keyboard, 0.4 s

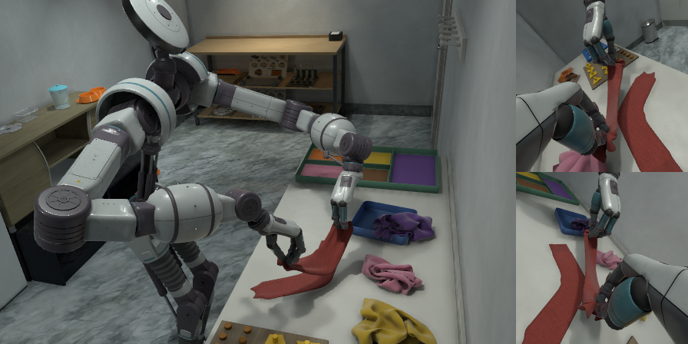R 16 860 1124, 0 100 0, 97 0 25, 0, tips 23 55 150, 29 73 154, 6 67 152. L 210 860 1295, 0 100 -1, 36 0 93, 0, tips 20 -57 150, 29 -70 155, 6 -66 153. Base. Camera 1024, -3 45 89, 100 7 0

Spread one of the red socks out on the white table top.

R> a1 f19 w1 L> a1 f18 w1
